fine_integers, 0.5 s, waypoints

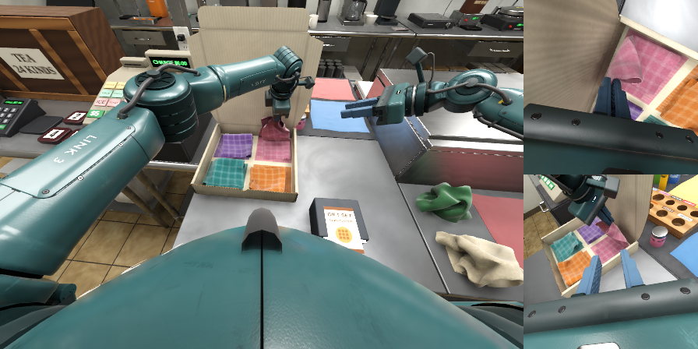R 529 -232 234, 49 73 -48, 83 -55 0, 30. L 646 -52 136, 38 3 -93, -92 -6 -38, 2. Base. Head 0 52. Camera 104 0 498, 62 0 -79, 0 -100 0
52888,-23240,23434,-20716,-11133,-12311,2996,64627,-5214,13585,-20701,19330,-3758,238,0,0,0,6,9078

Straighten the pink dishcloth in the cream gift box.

52890,-23239,23435,-20716,-11133,-12312,2996,64408,-6022,9941,-20006,18819,-3978,0,-25,0,0,-23,9061
